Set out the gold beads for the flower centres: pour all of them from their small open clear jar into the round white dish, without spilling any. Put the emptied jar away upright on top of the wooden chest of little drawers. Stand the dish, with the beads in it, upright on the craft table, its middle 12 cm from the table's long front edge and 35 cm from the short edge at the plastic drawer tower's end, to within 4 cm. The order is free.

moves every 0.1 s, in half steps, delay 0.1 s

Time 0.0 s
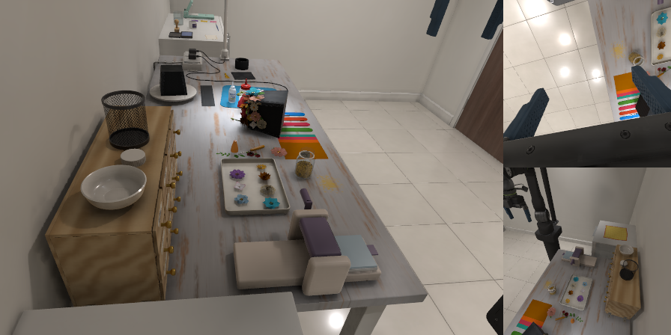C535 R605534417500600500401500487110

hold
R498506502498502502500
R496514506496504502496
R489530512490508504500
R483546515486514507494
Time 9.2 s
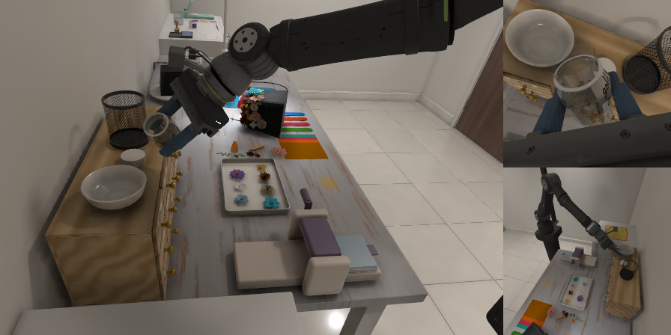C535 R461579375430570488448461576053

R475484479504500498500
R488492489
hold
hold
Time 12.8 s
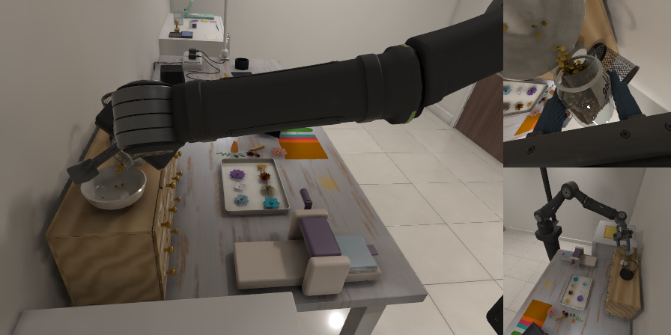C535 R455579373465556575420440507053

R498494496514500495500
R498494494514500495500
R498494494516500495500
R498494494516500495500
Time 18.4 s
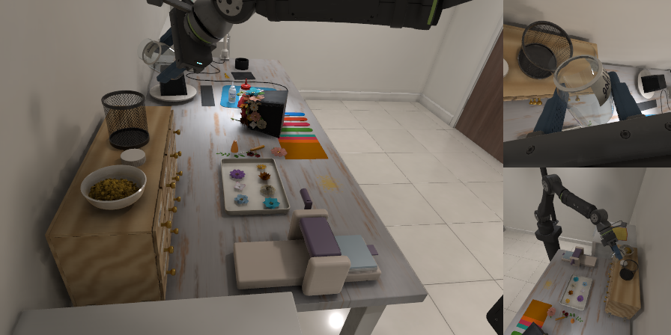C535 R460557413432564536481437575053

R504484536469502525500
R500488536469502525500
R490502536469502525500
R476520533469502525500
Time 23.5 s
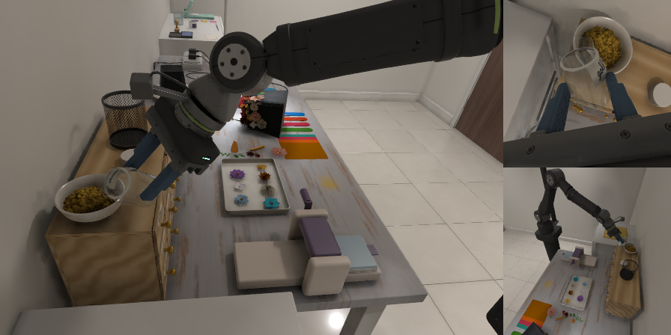C535 R464582347437577488443465575048

hold
hold
R498500508
R497500518
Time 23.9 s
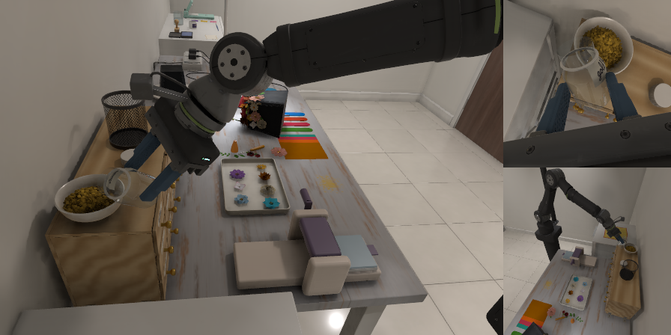C535 R464582348437577487443465575048

R496500536502498500500
R496500550
R495502558
R496502554
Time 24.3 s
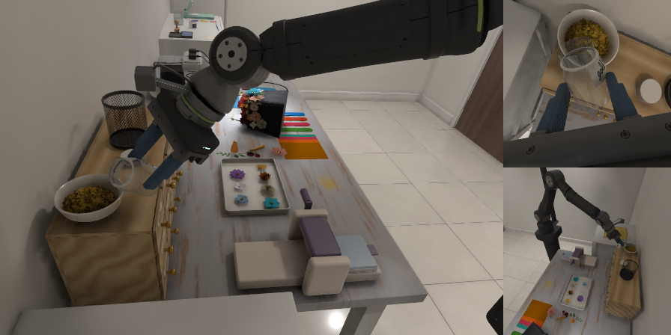C535 R463582358437577488443465574048

R498500542
R497498526
R499500514
R500502504
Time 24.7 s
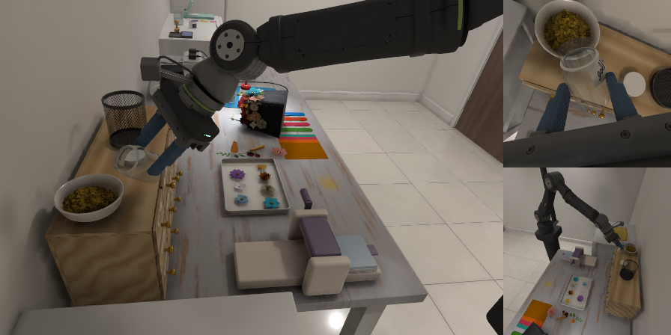C535 R462582363437577488443465574048

hold
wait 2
R497500488
R493500472
R488500447
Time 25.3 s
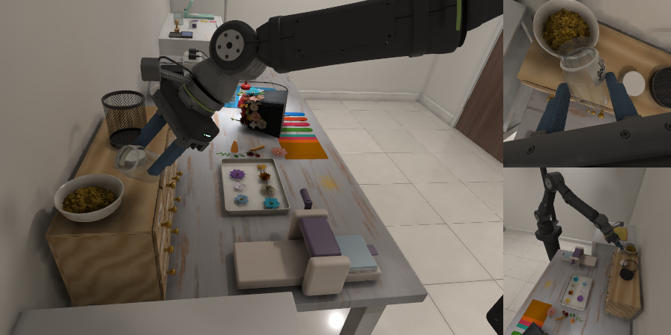C535 R462582360437577488443465574048

R483500429
R480500417
R480502417
R485500437500502500500
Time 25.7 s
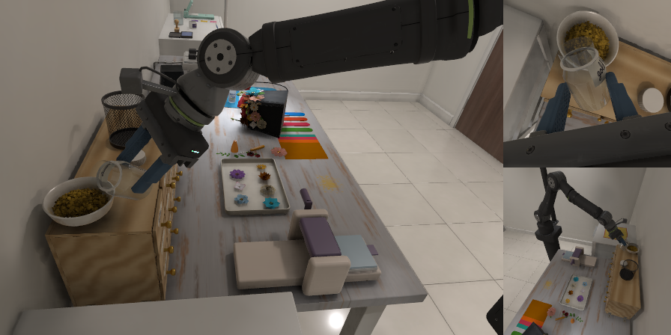C535 R458582344437577488443465574048

R490500461
R495500482500500500500
R498500494
hold
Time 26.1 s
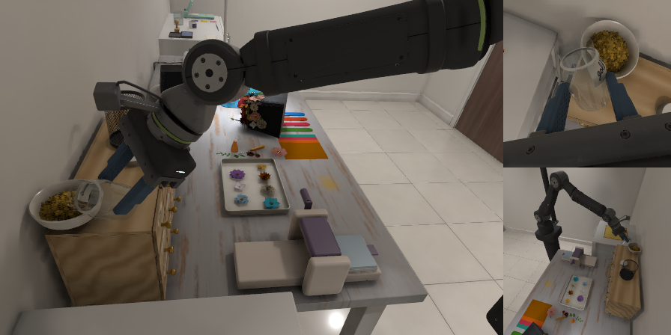C535 R457582339437577488443465574048

hold
hold
hold
R492500496
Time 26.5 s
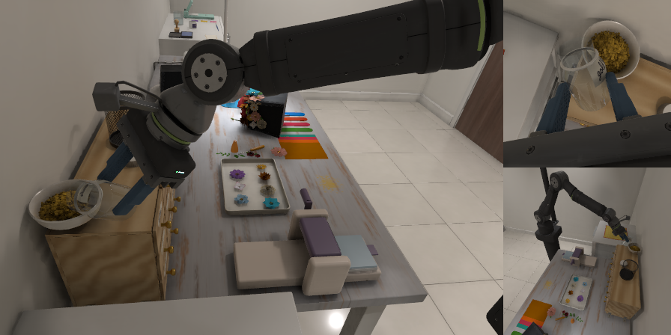C535 R457582339437577488443465574048

R484500493
R474500489
R466500488
R464504488
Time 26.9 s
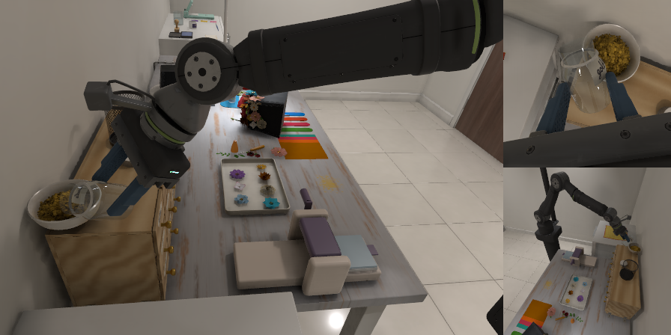C535 R454581338438578488443466574048

R468510493
R478514497
hold
hold
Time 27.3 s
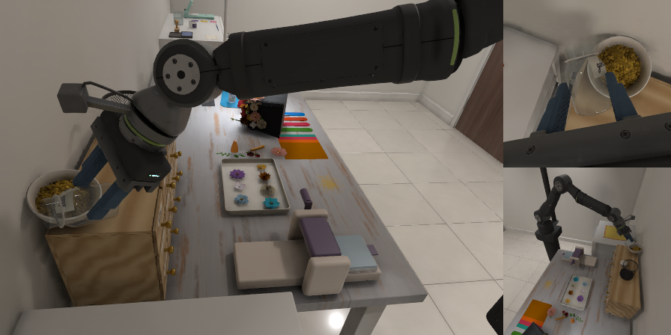C535 R449582336437577488443465574047

hold
hold
hold
hold
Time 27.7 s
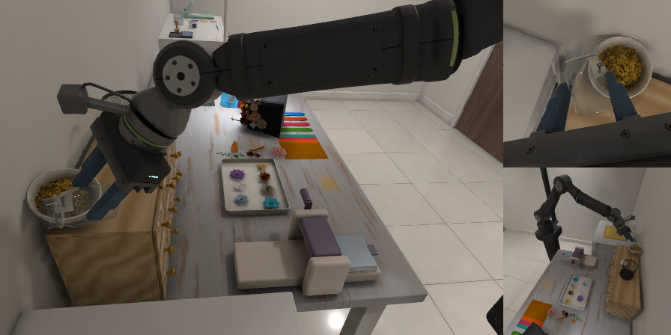C535 R449582336437577488443465574047

hold
hold
hold
R500498500
hold
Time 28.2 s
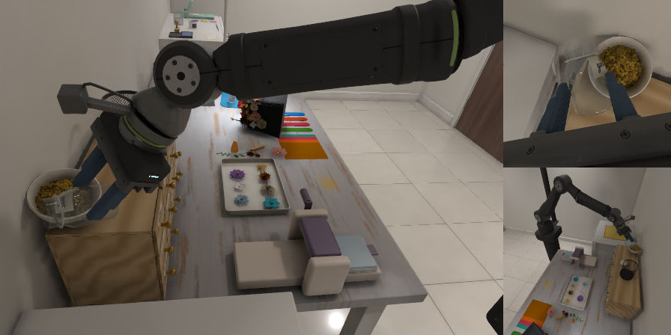C535 R449582336437577488443465574047

R502496500
R502496500
R504494500
R504494500
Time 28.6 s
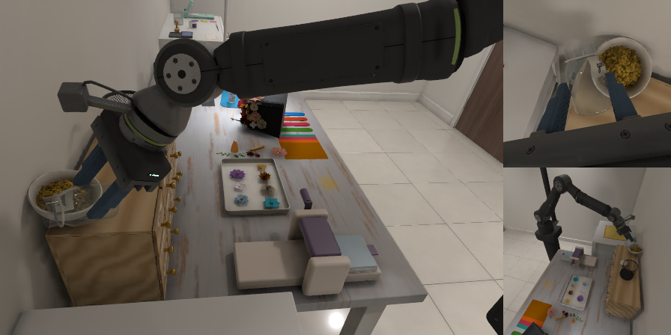C535 R450581336437577488443465574047

R508490500
R510486500
R514480501498500500500
R516478503496500502500
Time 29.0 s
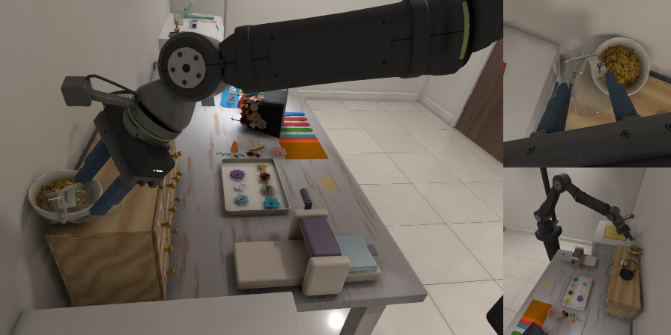C535 R451579336437577488443465574047

R516480509494500506500
R515486517491502512500
R513490525487502517500
R515496529483502519500
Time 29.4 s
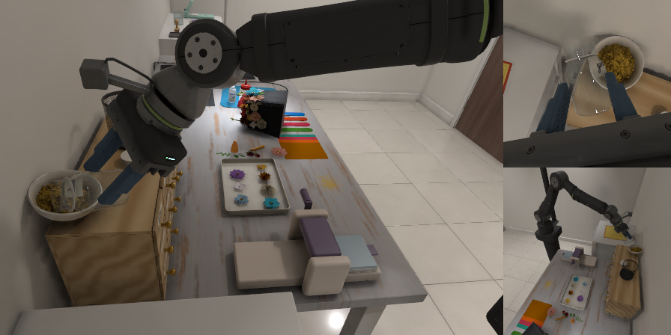C535 R455575338432572485446465577047

R514498535481504523500
R514498537481504525500
R514500539481504525500
R512500537481504523500
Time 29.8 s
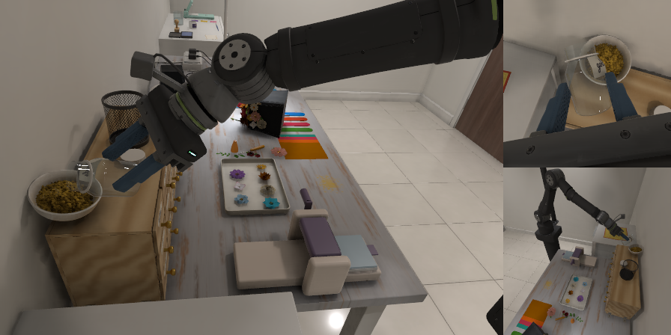C535 R458575345421558478453468582047

R509500532481504525500
R503502528481502525500
R501506526479502525500
R497508524479504525500
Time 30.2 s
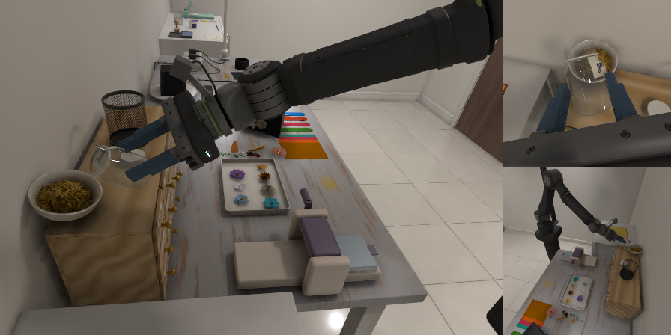C535 R459575353411537472461473588047

R495510522481504525500
R495508522481504525500
R495508520481504525500
R495508522479504525500
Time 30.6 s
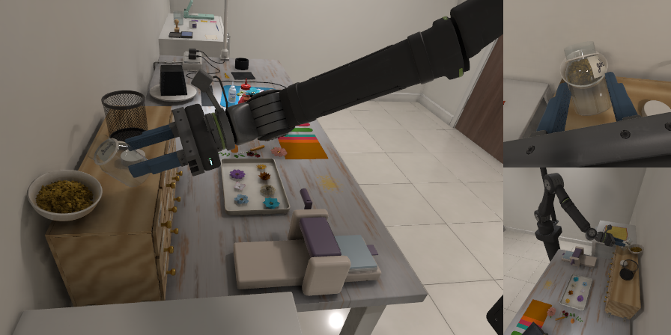C535 R459577357406519471467479592047

R497510522479504525500
R497510522481504525500
R497508522481504525500
R497508524481504525500
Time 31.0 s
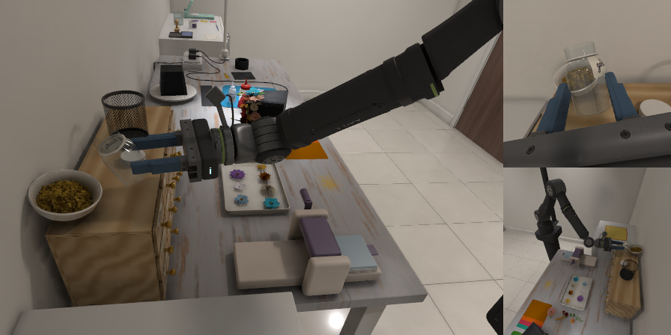C535 R458579362404496473474488596047

R499510522481504525500
R499510522481504523500
R499510520483502521500
R499506516485502517500
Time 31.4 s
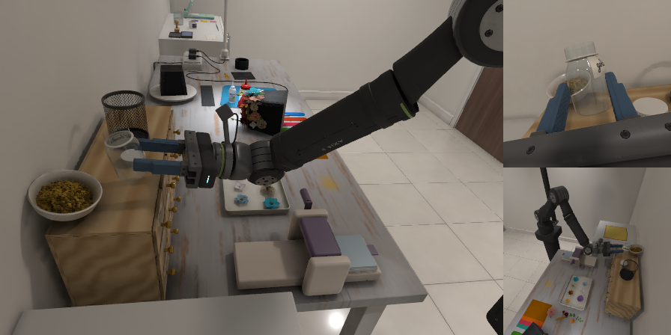C535 R458581367406476477477497597047

R499506512489502514500
R500502506494502508500
hold
hold
